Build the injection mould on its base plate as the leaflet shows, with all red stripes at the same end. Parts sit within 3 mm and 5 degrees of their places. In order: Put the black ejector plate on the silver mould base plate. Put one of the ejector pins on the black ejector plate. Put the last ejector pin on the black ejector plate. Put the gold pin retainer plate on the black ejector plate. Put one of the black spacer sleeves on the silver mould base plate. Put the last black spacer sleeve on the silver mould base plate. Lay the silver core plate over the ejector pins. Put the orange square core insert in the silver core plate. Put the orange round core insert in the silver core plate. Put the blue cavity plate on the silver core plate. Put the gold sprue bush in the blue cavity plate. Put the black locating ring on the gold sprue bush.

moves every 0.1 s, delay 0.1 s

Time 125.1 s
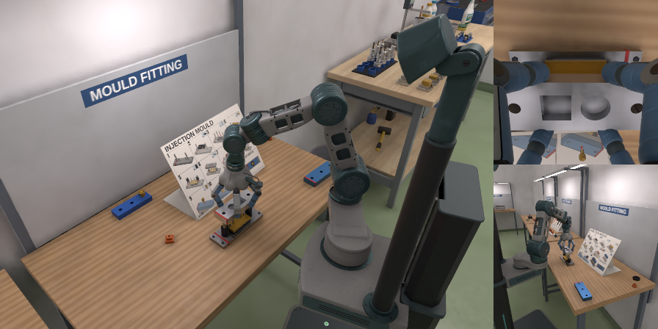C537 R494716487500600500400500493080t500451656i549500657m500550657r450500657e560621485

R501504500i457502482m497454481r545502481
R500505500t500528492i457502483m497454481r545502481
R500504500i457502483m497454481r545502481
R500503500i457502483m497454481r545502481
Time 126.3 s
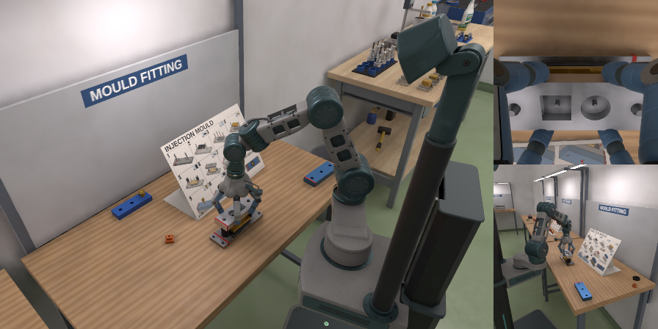C537 R494723487500600500400500493080t500451656i549500657m500550657r450500657e557622485

R500504500i457502483m497454481r546502481
R500504500i457502483m497454481r546502481
R500504500i457502483m497454481r546502481
R500503500i457502483m497454481r546502481
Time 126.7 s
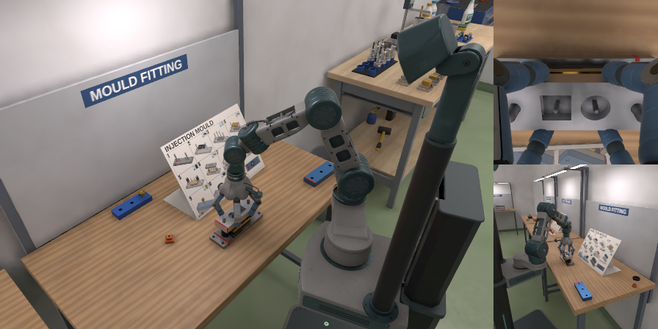C537 R494726487500600500400500493080t500451656i549500657m500550657r450500657e556623485

Ri457502483m497454481r546502481
Ri457502483m497454481r546502481
Ri457502483m497454481r546502481
Ri457502483m497454481r546502481
R500501500t500516496i475501493m498473492r527501492
Rt500501500i498500500m500497500r503500500
Rt500498500i502500500m500502500r498500500
Rt500497500i503500500m500504500r496500500
Rt500497500i503500500m500504500r496500500
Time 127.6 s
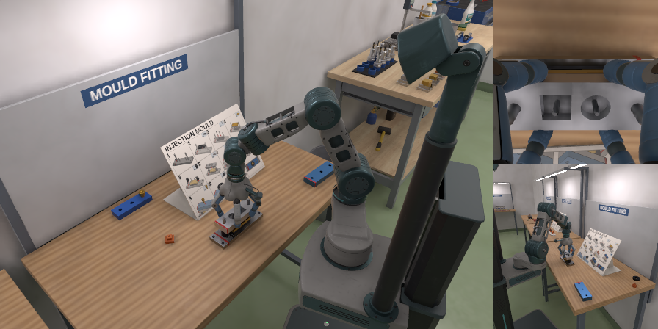C537 R494726487500600500400500493087t500448656i552500657m500553657r447500657e556623485

hold
Rt500498500i502500500
Rt500499500
hold
R500499500i501500500
Ri501500500
Rt500499501
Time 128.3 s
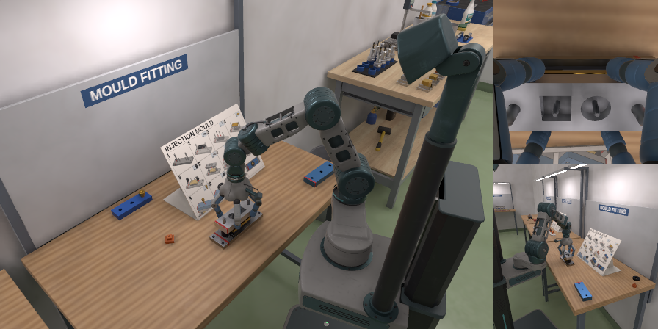C537 R494726487500600500400500493091t500445657i555500657m500556657r445500657e556623485

R500495500
R500486500
R497474499500499504500
R490464497500499511500
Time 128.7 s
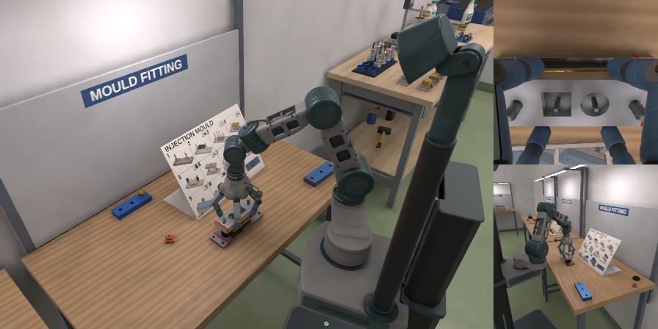C537 R494722487499600500400499493092t500444657i555500657m500556657r445500657e559621485

R479464493501498518500t500511500i490500500m500489500r511500500
R464475489500498524500t500512500i488500500m500488500r512500500
R453489486499498526500t500512500i488500500m500488500r512500500
R449501486499497525500t500512500i489500500m500488500r512500500
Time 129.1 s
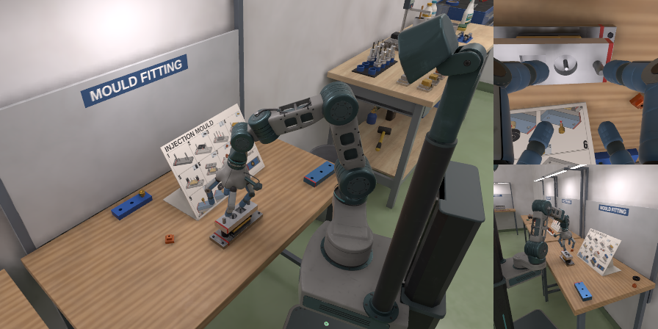C537 R481709484470595500405470491073t500454658i546500657m500547657r454500657e567619484

R448508485499497522500t500512500i489500500m500488500r512500500
R448513485499497517500t500512500i489500500m500488500r512500500
R449517486499497512500t500505500i490500500m500490500r506500500e464517497
R453520487499498507500t500504500i496500500m500495500r505500500
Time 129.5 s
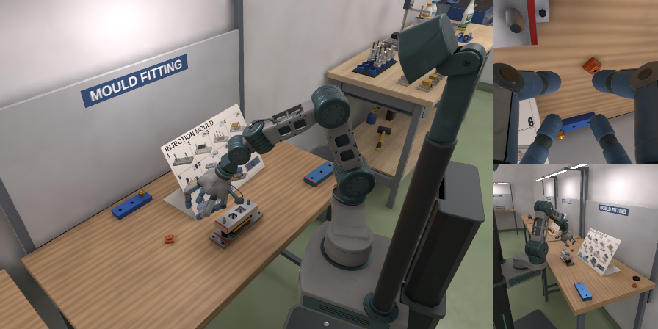C537 R458713477445583497417445487045t500469658i533500657m500533657r468500657e554623483

R463522489500498504500i496500500m500497500r504500500
R475522493t500505498i495500498m500494498r506500498
R488518497t500501500i498500500m500499500r501500500
R496509500i500500501
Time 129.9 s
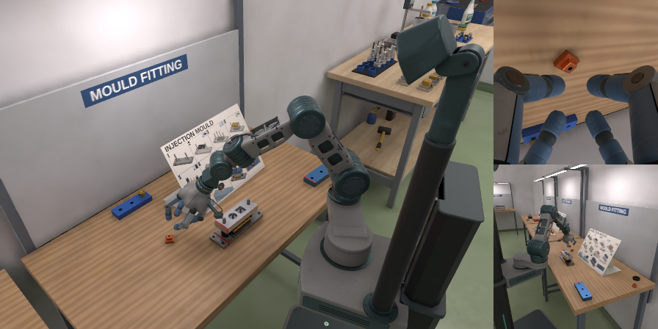C537 R444721473441581495420441486034t500473657i527500656m500527657r473500656e542629481

Rr499500501
hold
R500501499
hold
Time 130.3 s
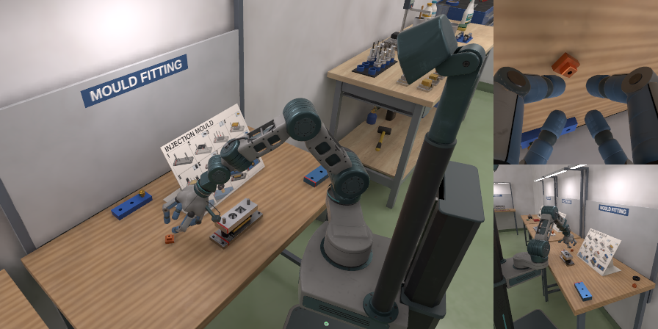C537 R443723473441581495421441486037t500472658i528500658m500528657r472500657e542630481

R500500500
R501500499
hold
hold
hold
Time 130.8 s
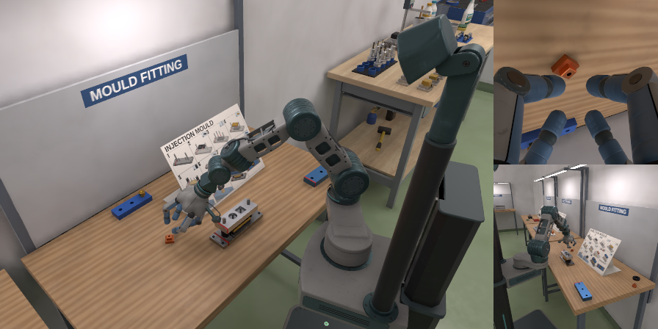C537 R444723473441581495421441486037t500472658i528500658m500528657r472500657e542630481

R495503500500500494500
R490506500501500487500
R485511500502500479500
R483513499502500474500
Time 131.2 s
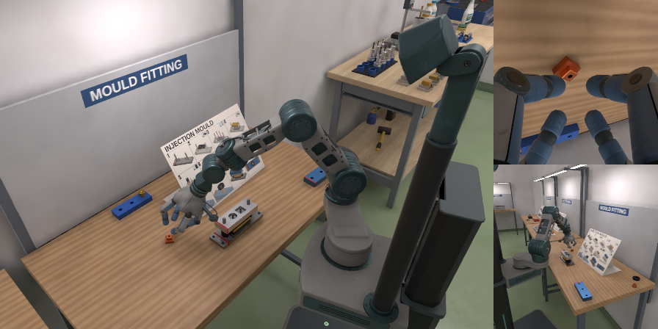C537 R441725473452588496414452485037t500472658i528500658m500528657r472500657e532633481

R483516499503500470500
R486518499503500469500
R491520499502500477500
R497520499501500488500t500501500i499500500m500499500r501500500
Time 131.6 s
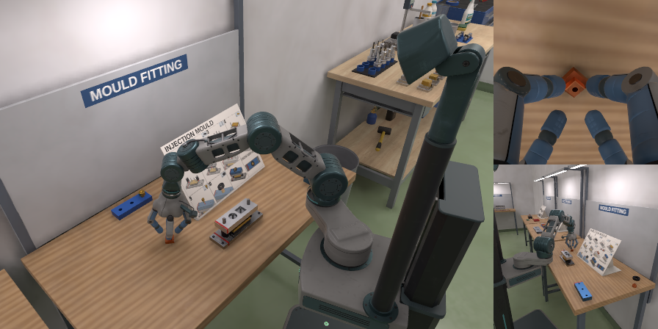C537 R436732473493600499402493484037t500472658i528500658m500528657r472500657e507644477

R500514500501500495500t500504499i493500498m500494498r506500498
R500508499t500505500i495500500m500496500r504500500
R499504499t500505500i495500500m500496500r504500500
Rt500504500i497500501m500497501r503500501
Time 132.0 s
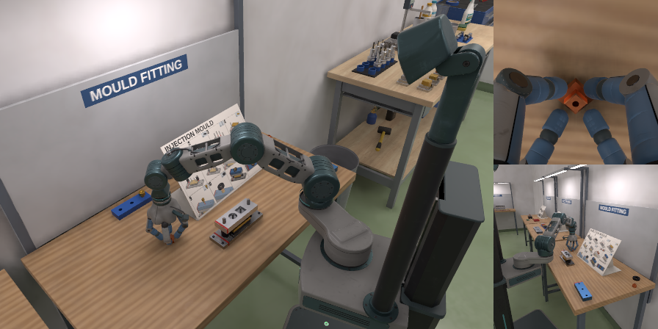C537 R436738472501600500401501484029t500476657i524500657m500524657r476500657e503647476

R500500501t500505500i495500500m500496500r504500500
Rt500505500i495500500m500496500r504500500
Rt500499500i495500500m500496500r505500500
Rt500498500i501500500m500496500r499500500
